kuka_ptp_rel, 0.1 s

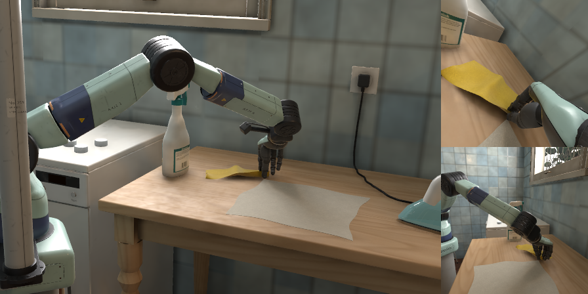R joints 96 62 17 53 33 58 -90, 173 -699 20, 11 -3 -99, 96 -26 12, 0, tips 16 37 126, 22 49 125, 6 51 127, -12 48 122, -28 49 110. Camera -1139 32 489, 88 -39 -26, -40 -92 4

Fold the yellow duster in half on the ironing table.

PTP_REL {A1 2.15, A2 1.08, A3 2.20, A4 0.37, A5 2.07, A6 0.47, A7 -2.64}
